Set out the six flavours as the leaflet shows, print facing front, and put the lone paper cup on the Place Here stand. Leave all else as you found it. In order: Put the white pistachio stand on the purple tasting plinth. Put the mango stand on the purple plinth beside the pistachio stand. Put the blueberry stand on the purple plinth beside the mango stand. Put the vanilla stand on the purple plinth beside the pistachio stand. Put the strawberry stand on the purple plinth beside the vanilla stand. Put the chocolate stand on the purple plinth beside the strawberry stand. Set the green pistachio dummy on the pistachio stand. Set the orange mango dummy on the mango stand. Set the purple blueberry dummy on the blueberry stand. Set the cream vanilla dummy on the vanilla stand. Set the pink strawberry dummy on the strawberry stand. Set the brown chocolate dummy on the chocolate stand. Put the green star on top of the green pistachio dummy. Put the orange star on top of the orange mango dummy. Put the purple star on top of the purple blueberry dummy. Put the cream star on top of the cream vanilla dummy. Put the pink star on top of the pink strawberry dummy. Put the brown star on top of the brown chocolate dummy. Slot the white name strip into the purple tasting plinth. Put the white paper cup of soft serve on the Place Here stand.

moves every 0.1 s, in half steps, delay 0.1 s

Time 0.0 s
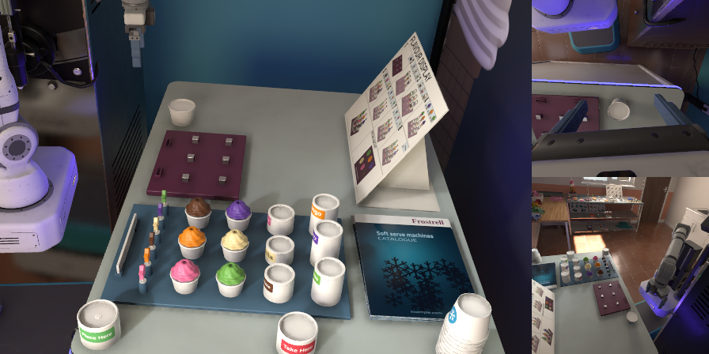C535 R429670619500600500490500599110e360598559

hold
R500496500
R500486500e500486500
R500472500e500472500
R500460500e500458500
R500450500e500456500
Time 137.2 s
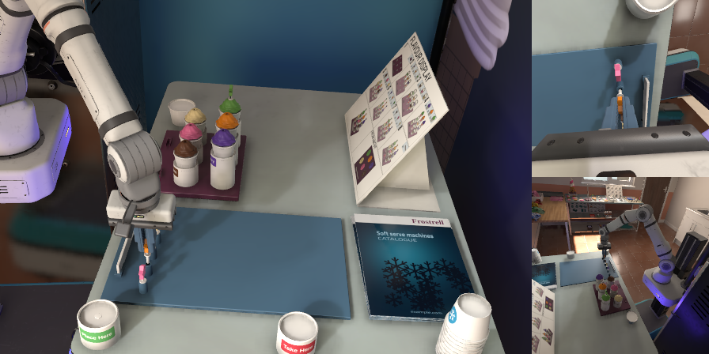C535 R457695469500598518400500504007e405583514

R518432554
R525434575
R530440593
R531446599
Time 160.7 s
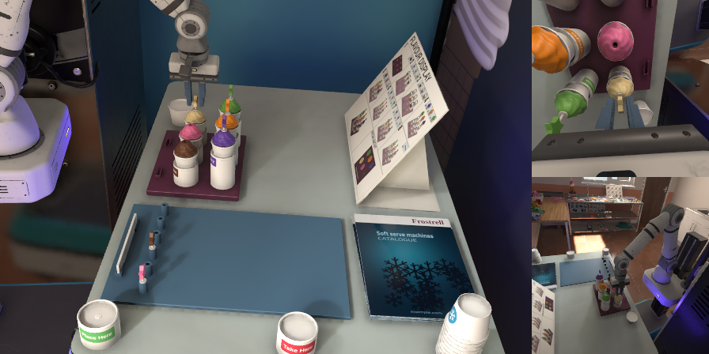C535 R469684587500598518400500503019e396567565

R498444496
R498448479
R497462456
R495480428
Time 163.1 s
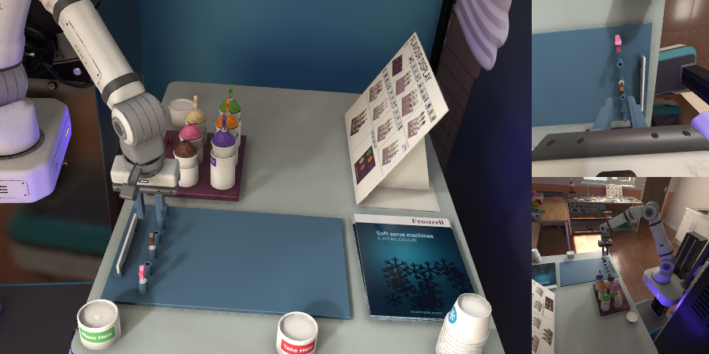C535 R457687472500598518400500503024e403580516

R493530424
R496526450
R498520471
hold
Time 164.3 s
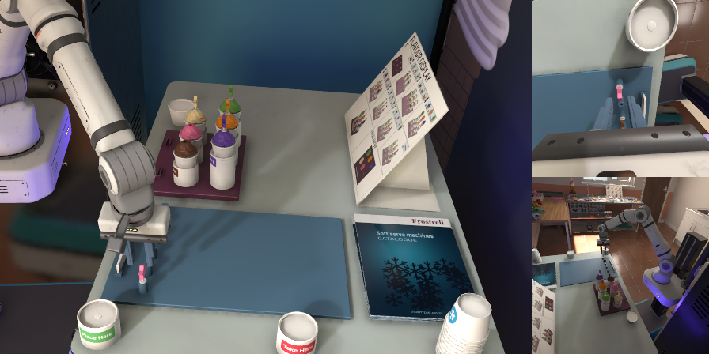C535 R456697457500598517400500503024e406588506

R500538500
R500526500
R500512500
hold
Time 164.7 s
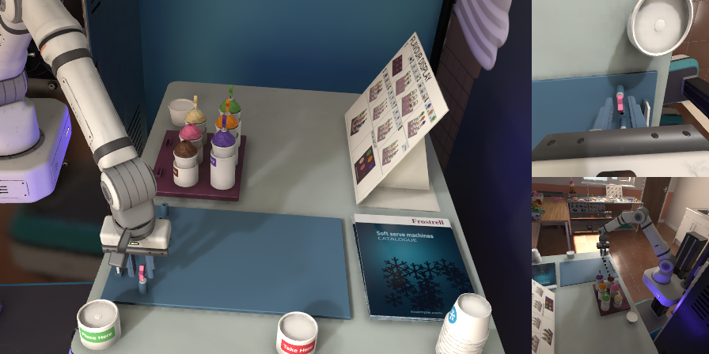C535 R456703457500598517400500503024e408591504

hold
R500500500500502500476
hold
R500500500500500500500
hold
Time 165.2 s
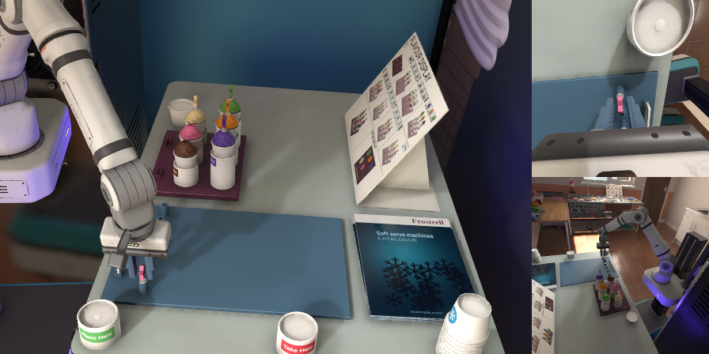C535 R456703457500598517400500504012e408591504

hold
hold
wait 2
R500490500
R500478500
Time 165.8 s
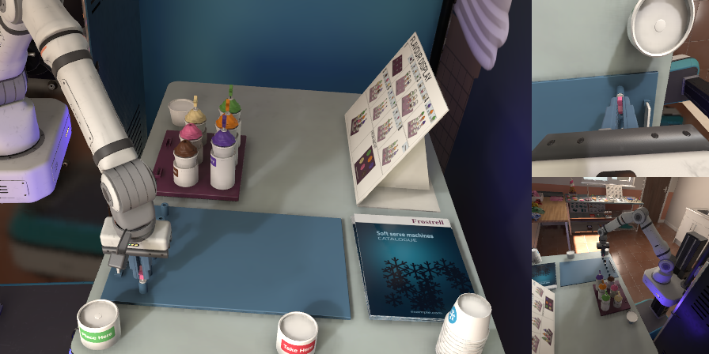C535 R456703457500598517400500503007e407591505

R500466500
R500458504
R503454526
R505452552
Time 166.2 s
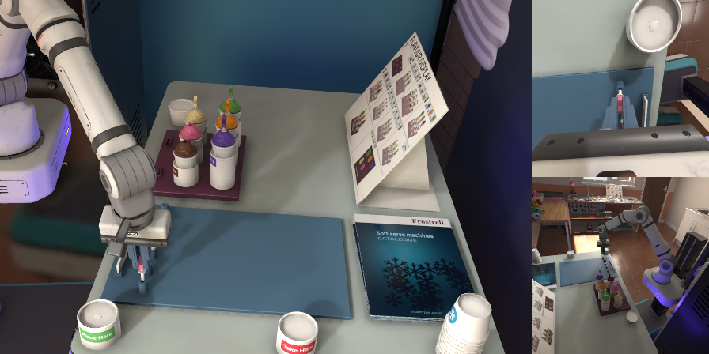C535 R456695459500598517400500503007e405587508

R507454580
R510456599
R510462611
R511464612
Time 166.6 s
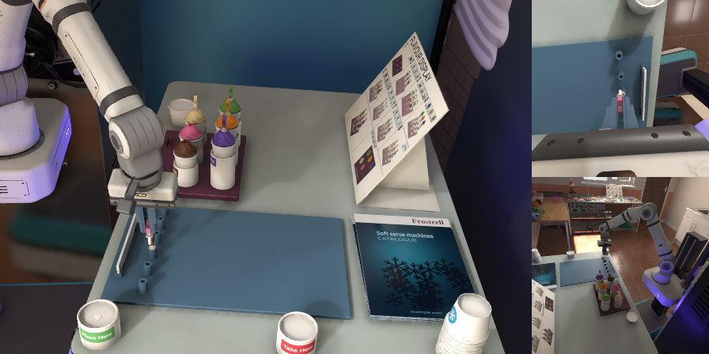C535 R458687477500599517400500503007e402577521

R510468615
R512470614
R513472616
R512474614
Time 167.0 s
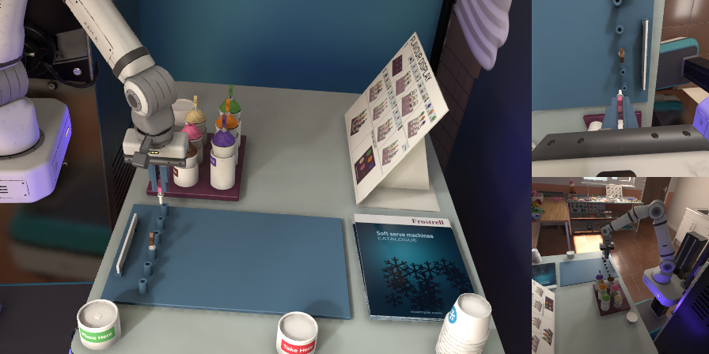C535 R461680500500599517400500503007e397570534

R510476615
R511478617
R511478617
R511480617
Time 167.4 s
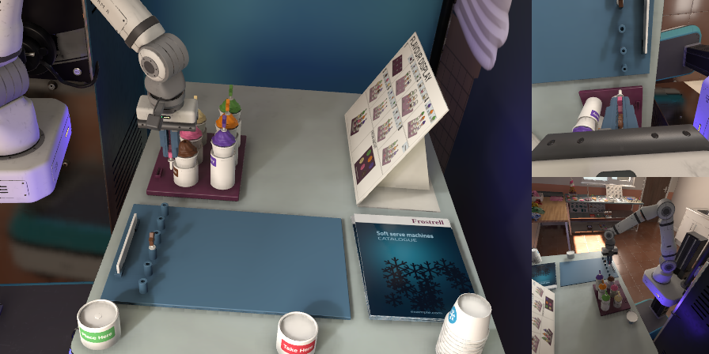C535 R463676524500599517400500503007e392566546

R511482617
R514484618
R514488618
R512492614
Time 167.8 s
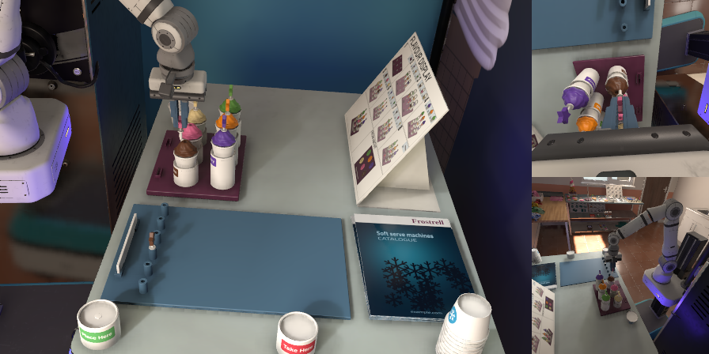C535 R465673548500599517400500503007e389564554

R511498601
R508504582
R506510553
R504514528
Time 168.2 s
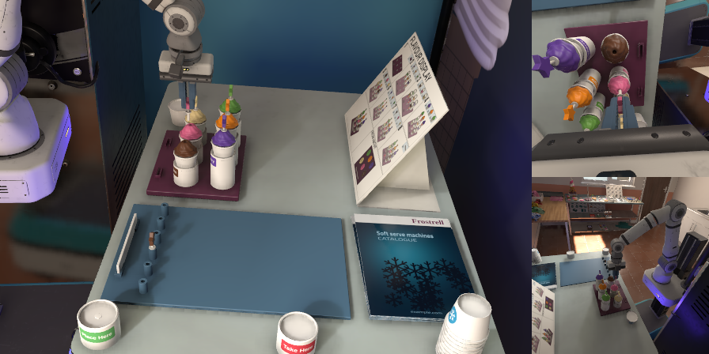C535 R467673565500599517400500503007e389564558

R503510510
hold
hold
hold
R500502500
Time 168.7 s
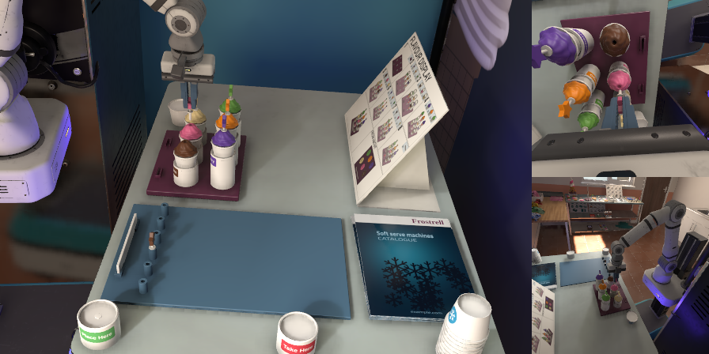C535 R467675566501598517400500503007e390565558

R501508497
R501510497
R501512497
R501512497
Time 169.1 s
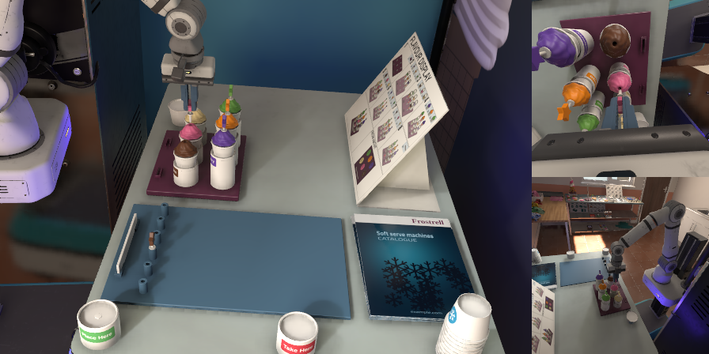C535 R467677565500598517400500503007e391565558

R499512498
R500510500
R500510500
R500512500
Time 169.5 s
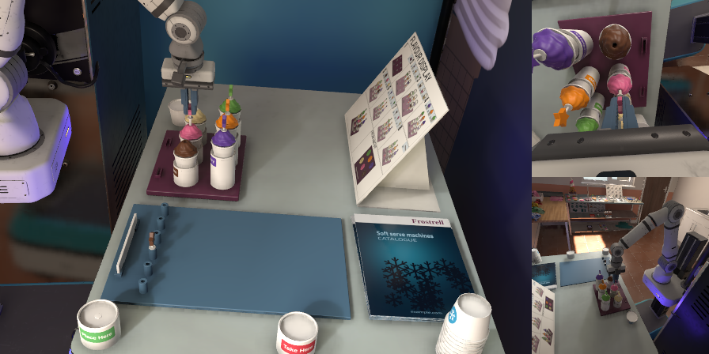C535 R467679565501598517400500503007e393565558

R500512500
R500512500
R500512500
R500512500
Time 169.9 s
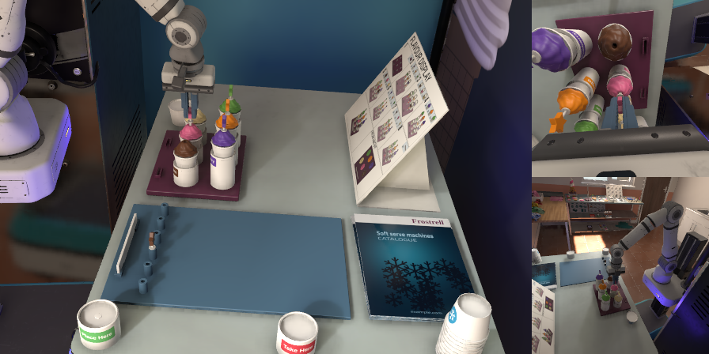C535 R467682565501598517400500503007e394566558

R500510500
R500508500
hold
hold
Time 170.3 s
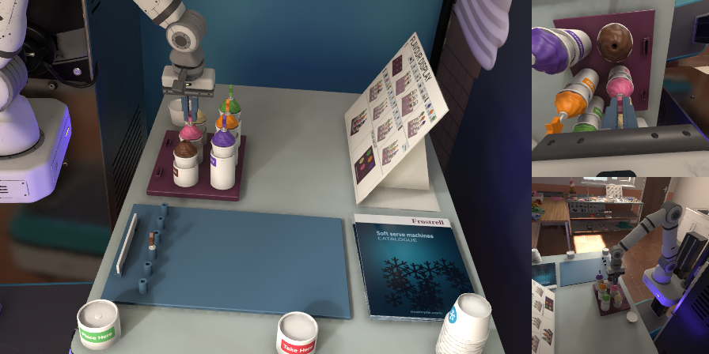C535 R467683565501598518400500503007e395566558

R500502500500500500512
hold
hold
hold
hold
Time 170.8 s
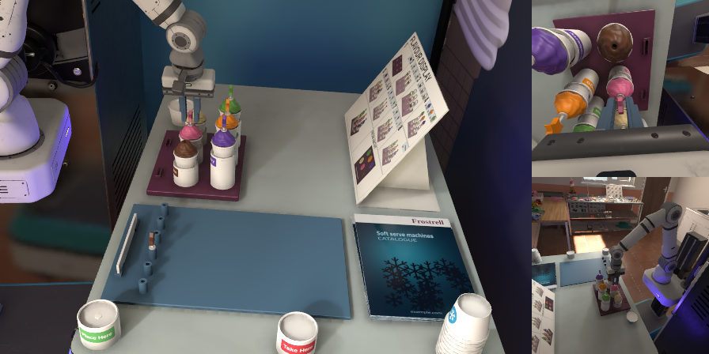C535 R468683565501598518400500503019e396566558

hold
R500496500
R500486500
R499470498
R498450496
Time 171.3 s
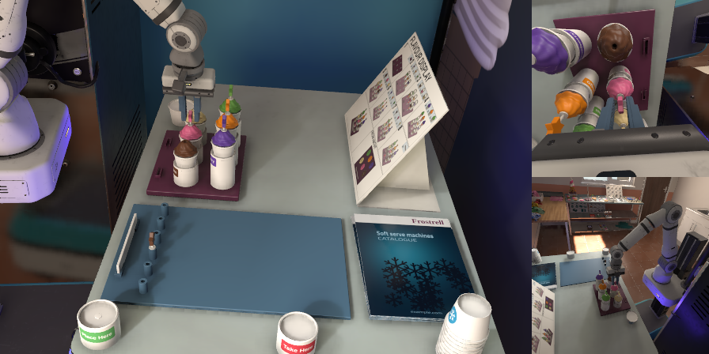C535 R468682565501598517400500503019e394566558

R497444481
R495454453
R490472423501500502505
R490488401
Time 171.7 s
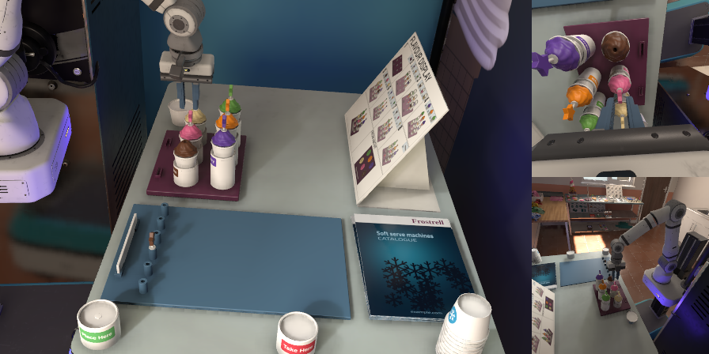C535 R467672559501598517400500503019e388564556

R488502389
R486512385
R486520385
R486524385497500499500
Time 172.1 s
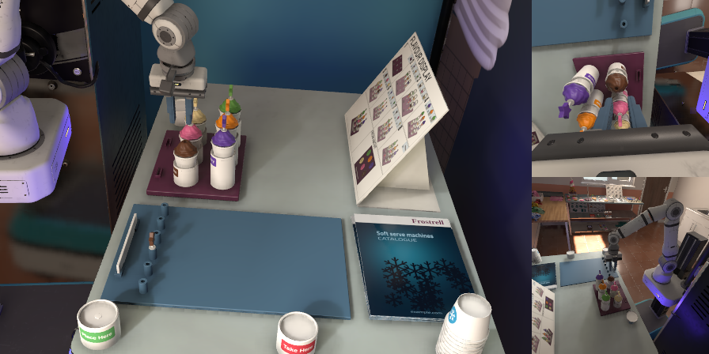C535 R463673534500598518400500503024e390565549

R486528385
R486528385
R487532387
R487536387
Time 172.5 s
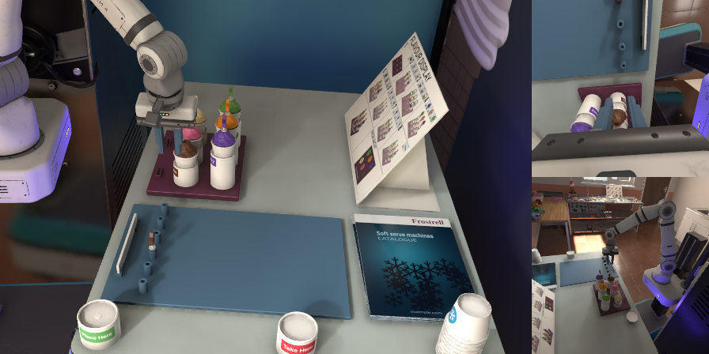C535 R461678514501598518400500503024e394568540

R488540389
R488542390
R489544399
R489544417
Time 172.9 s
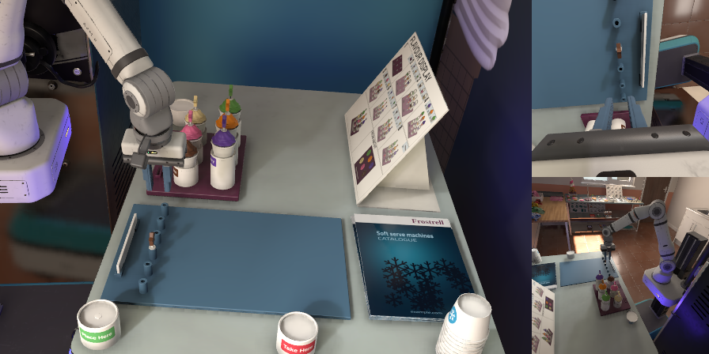C535 R458686492500598518400500503024e400574527

R492538439
R496530463
R498520483
R500510496
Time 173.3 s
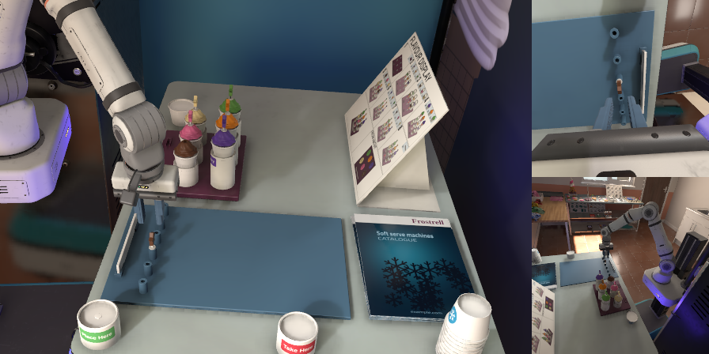C535 R457693481500598518400500503024e403578520

hold
R500500500
hold
hold
R500508500
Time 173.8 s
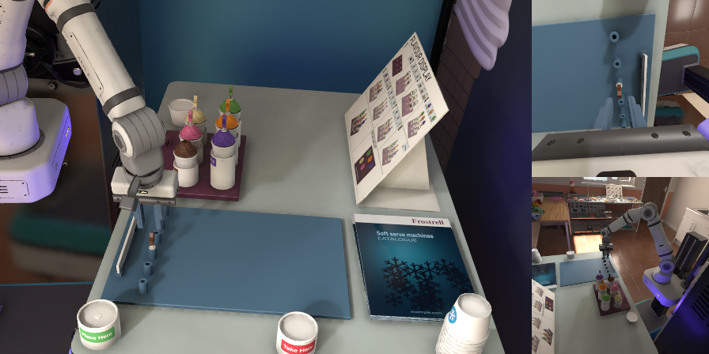C535 R457693480500599517400500503024e403578520

R502520499
R502536499
R502544499
R500540500
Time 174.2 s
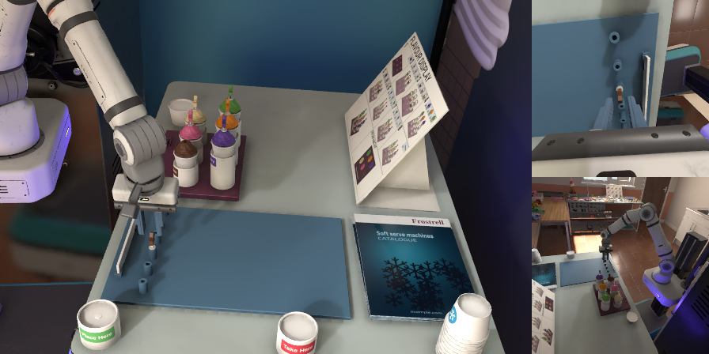C535 R457700480500598517400500503024e406581518

R500528500
R500514500
hold
hold
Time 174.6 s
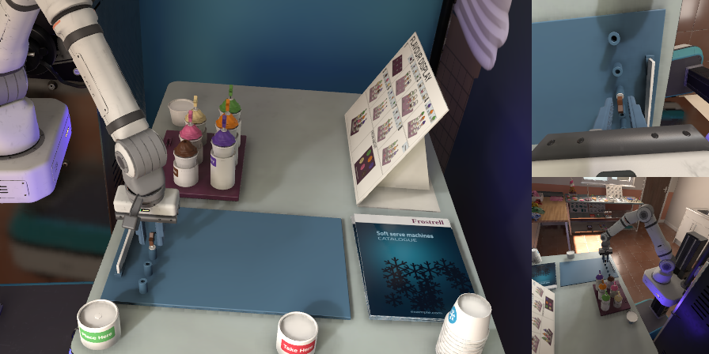C535 R457704480500599517400500503024e407582517

R500498500500500500476
hold
hold
hold
hold
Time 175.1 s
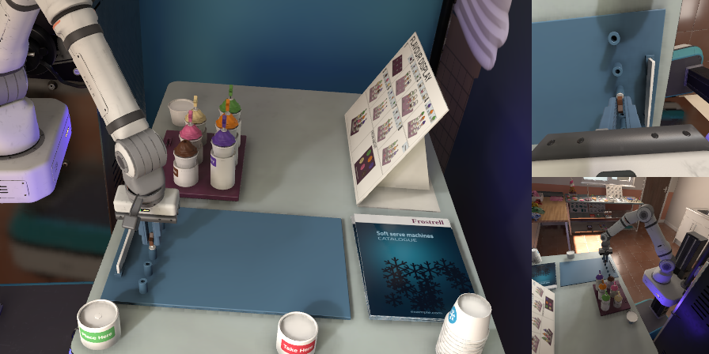C535 R457703480500599517400500503008e407582517

hold
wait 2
R500492500
R500482500
R500468500
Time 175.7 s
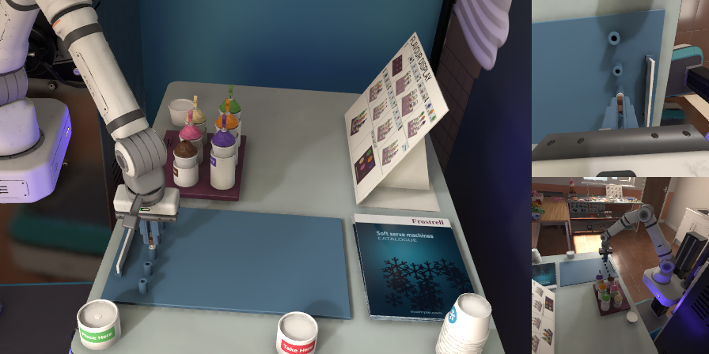C535 R457702480500598517400500503007e406582517

R499460503
R501452515
R505446534
R510442561
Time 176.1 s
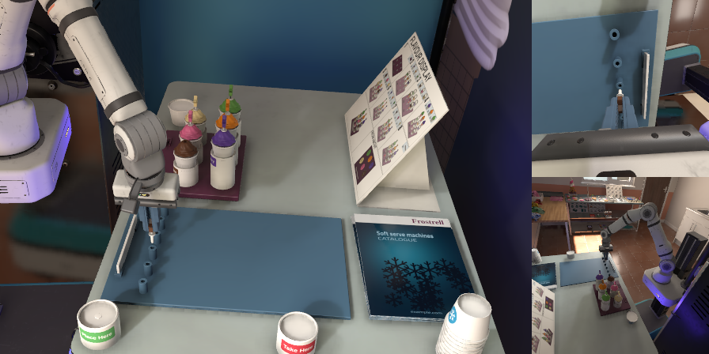C535 R457693483501599517400500503007e403577522

R511442583
R512448598
R514450602
R515456603
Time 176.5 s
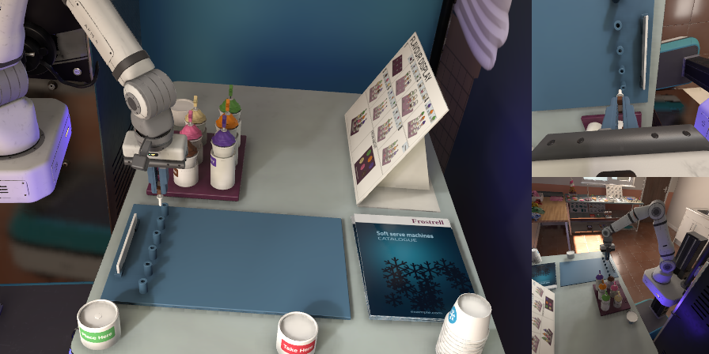C535 R460682502500599517400500503007e397570535

R515460603
R514464606
R515466608
R515470608
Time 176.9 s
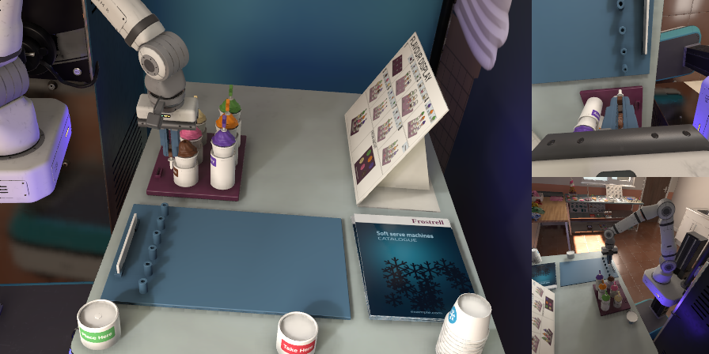C535 R463674523500599516400500503007e392566546

R516476605
R513488591
R509498575
R505508547
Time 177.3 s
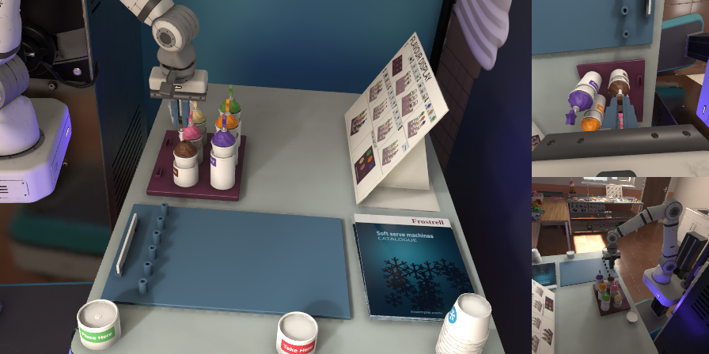C535 R466671542500599517400500503007e389565552

R504514525
hold
hold
R499500498
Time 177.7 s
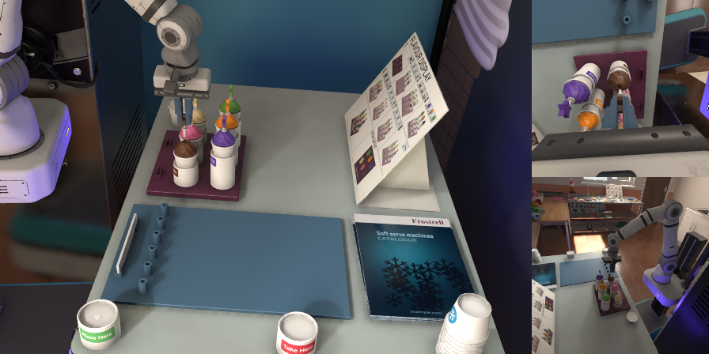C535 R466673545501599517400500503007e390565553

hold
hold
R500502500
R502506499
R504510498
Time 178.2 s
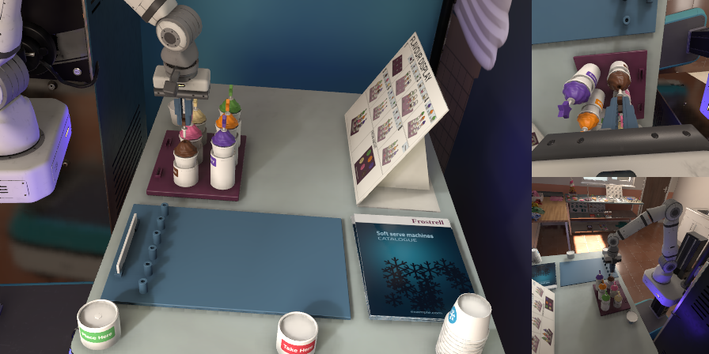C535 R466674545501599517400500503007e391565553

R504512498
R502512499
R500512500
R500512500
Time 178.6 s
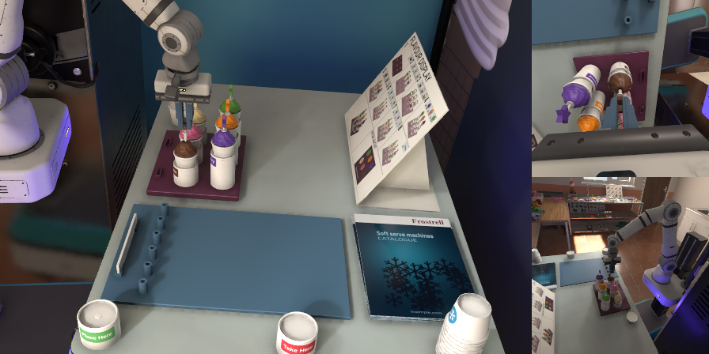C535 R467676544501599517400500503007e392566552

R500512500
R500512500
R500512500
R500510500
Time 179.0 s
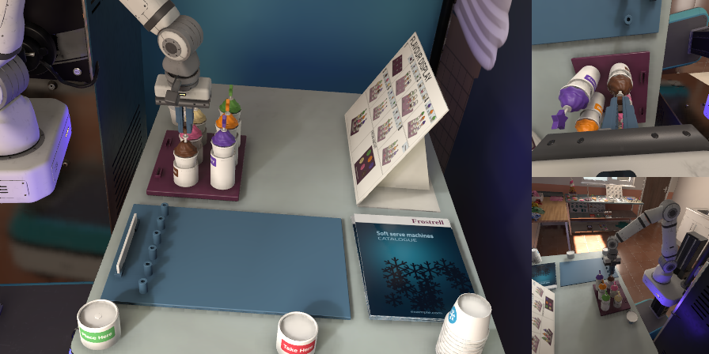C535 R467679544501599517400500503007e394566552

R500510500
R500512500
R500512500
R499510498
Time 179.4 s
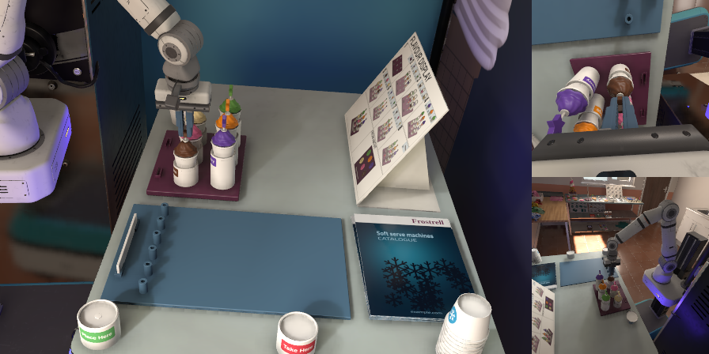C535 R467681544501598517400500503007e395567551

hold
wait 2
R500500500500500500500
hold
hold
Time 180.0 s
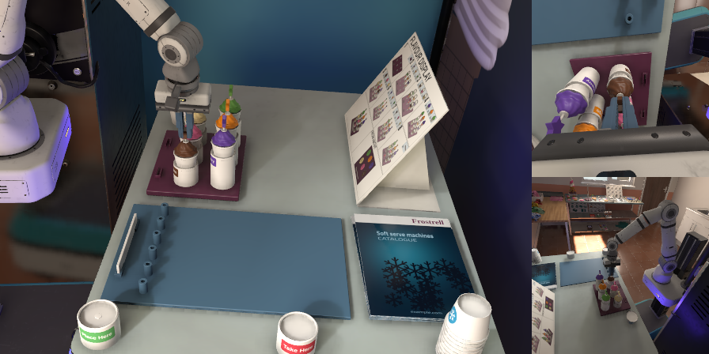C535 R467681544501598518400500503007e395567551

hold
R500500500500500500512
hold
hold
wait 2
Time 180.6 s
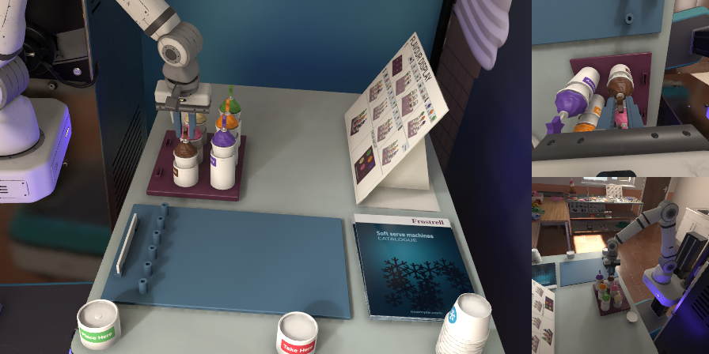C535 R467682544501598518400500503019e395567551

hold
R500496500
R500490500
R498476501
R498456501
R497446495
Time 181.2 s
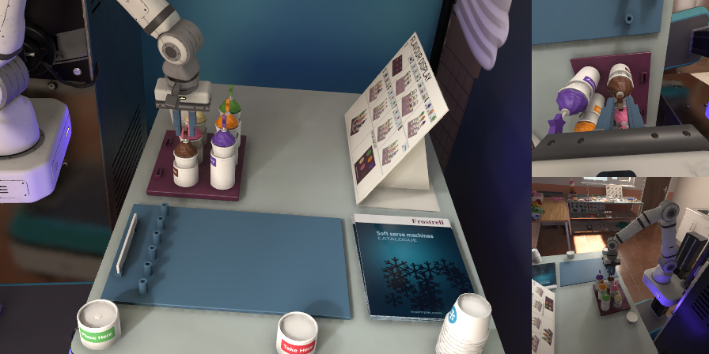C535 R467678544501598518400500503019e392566552

R494454481498500501500
R487474459496500502500
R479496436496500500500
R470512416494500501503
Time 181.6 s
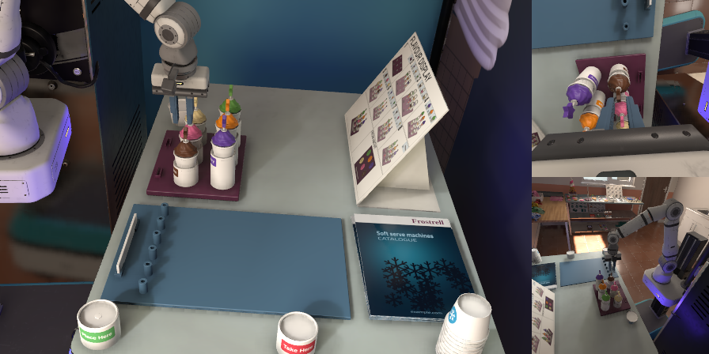C535 R465671539500599516400500503019e388564551

R467526404494500501500
R465536398491500500500
R464542396491500500500
R464544399491500500500
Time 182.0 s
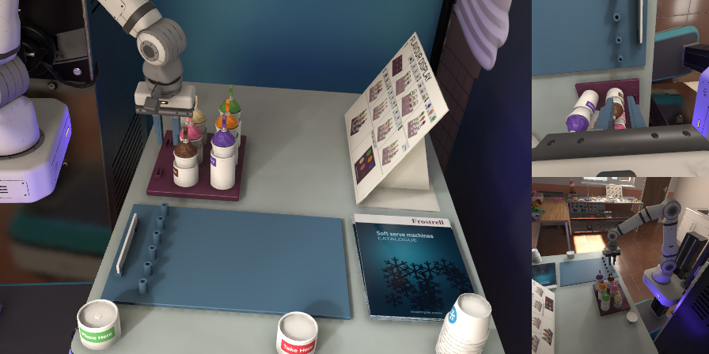C535 R458676520500599512400500503022e389565545

R465546398491500500500
R466550400491500500500
R466552400491500500500
R467554404491500500500
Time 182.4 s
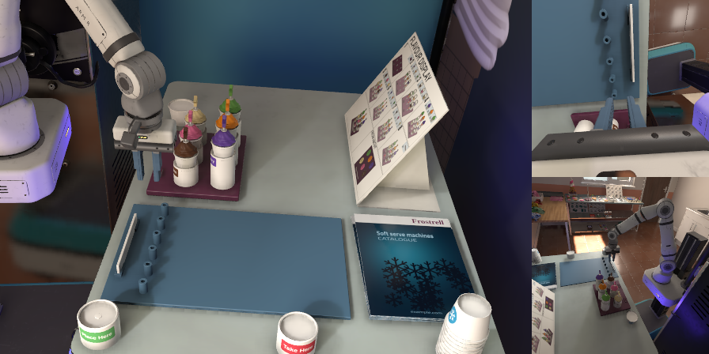C535 R451686500500600507400500504022e393568536

R467556406491500500500
R471556413
R477554428494500501500
R483546448
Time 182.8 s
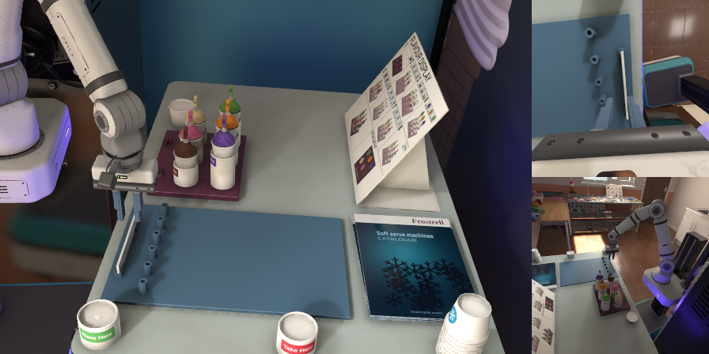C535 R445697481500600503400500504022e397574525

R490534469496500500500
R494522485
hold
hold
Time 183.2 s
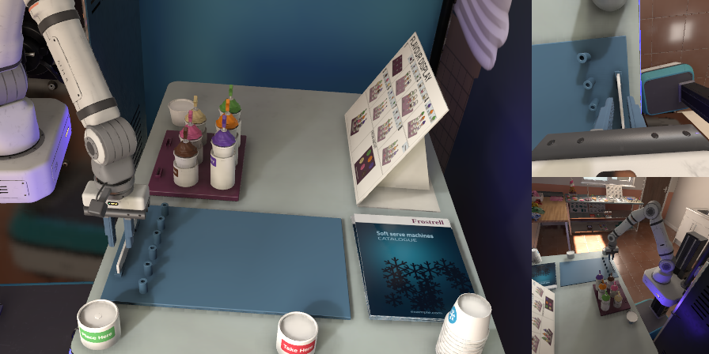C535 R443703476500600501400500503022e399576521

R500500500
hold
hold
R500504500
R502512499
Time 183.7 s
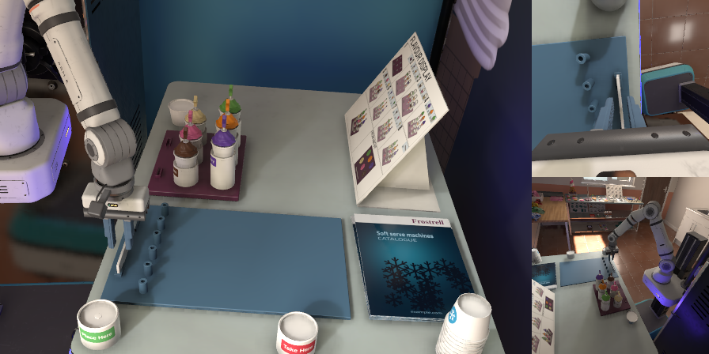C535 R443703476500600500400500504022e399576521

R502522499500498500500
R502530499
R500528500
R501520497
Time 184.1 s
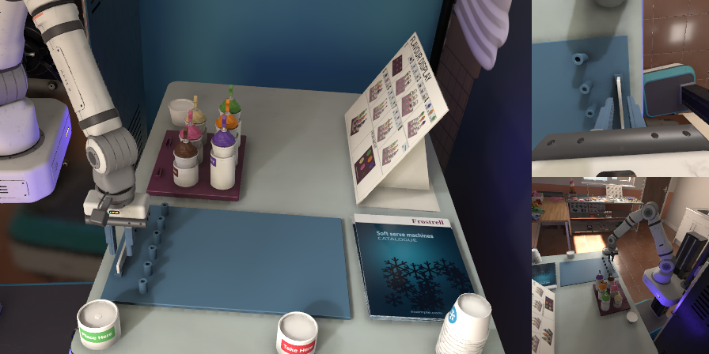C535 R443709476500600500400500503022e402579518

R500510500
R500504500
hold
R500500500500500500478
hold
